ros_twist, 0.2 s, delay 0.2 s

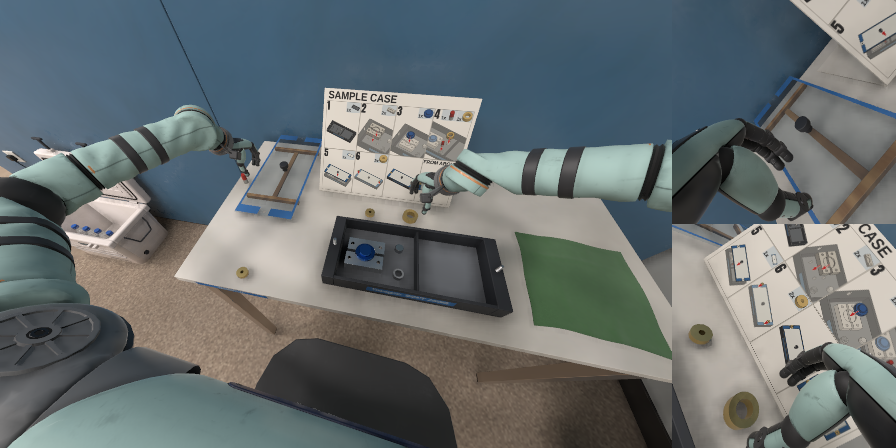R 568 -88 940, 0 0 -100, 91 41 0, 62, tips 13 2 105, 18 76 105, 4 76 105. L 564 404 966, -1 0 -100, -100 7 1, 36, tips 13 -15 105, 18 -63 105, 4 -64 105. Base. Head 14 49. Camera 114 21 1399, 57 16 -81, 24 -97 -2

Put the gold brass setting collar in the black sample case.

right_twist: {linear: {x: 0.003, y: 0.016, z: -0.038}, angular: {x: 0.00, y: 0.00, z: 0.00}}
right_gripper: {position: 0.062}
right_thumb: {thumb_x: 0.000, thumb_y: 0.000, thumb_z: 0.000}
right_index: {index_x: 0.000, index_y: 0.000, index_z: 0.000}
right_middle: {middle_x: 0.000, middle_y: 0.000, middle_z: 0.000}
left_twist: {linear: {x: 0.050, y: 0.109, z: -0.058}, angular: {x: 0.01, y: 0.04, z: 0.17}}
left_gripper: {position: 0.035}
left_thumb: {thumb_x: 0.000, thumb_y: 0.000, thumb_z: 0.000}
left_index: {index_x: 0.000, index_y: 0.000, index_z: 0.000}
left_middle: {middle_x: 0.000, middle_y: 0.000, middle_z: 0.000}
cmd_vel: {linear: {x: 0.000, y: 0.000}, angular: {z: 0.00}}
head: {pan: 0.00, tilt: 0.00}
